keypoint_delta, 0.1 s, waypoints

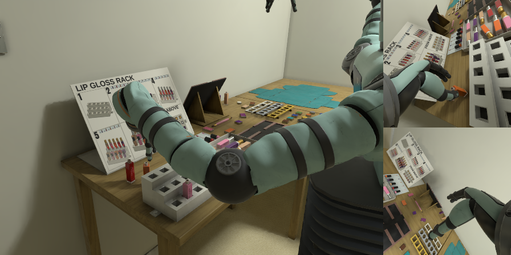R 341 -18 1167, 0 100 1, -92 0 40, 81, tips 13 -10 103, 18 89 104, 3 89 105. L -114 354 703, 1 100 0, -3 0 -100, 34, tips 12 -16 105, 18 -63 106, 4 -63 106. Base. Camera 466, 0 37 93, 100 0 0

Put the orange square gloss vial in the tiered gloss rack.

R501500500500499500500500499 L492503508502500495495500504t500500500i500501500m500499500
